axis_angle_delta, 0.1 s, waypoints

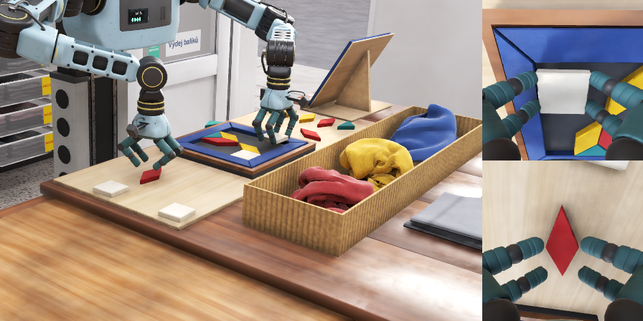R 403 -284 31, 0 0 -100, -97 -25 0, 32, tips 19 -24 109, 19 24 109, -19 24 109, -19 -24 109. L 498 76 45, 0 -1 -100, 1 -100 1, 50, tips 19 34 121, 19 -32 121, -19 -33 121, -19 33 122. Base. Camera 1428 -1368 594, -55 77 -34, 80 60 5

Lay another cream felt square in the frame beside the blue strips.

right position: 0.0 0.2 0.0; gripper: 3.2; index: 0.0 -0.1 0.0; middle: 0.0 -0.1 0.0; ring: 0.0 0.0 0.0
left position: 0.0 0.2 -0.1; gripper: 3.5; thumb: 0.0 -0.4 -0.1; index: 0.0 0.8 -0.2; middle: 0.0 0.8 -0.2; ring: 0.0 -0.9 -0.2
base: 0.0 0.0 0.0
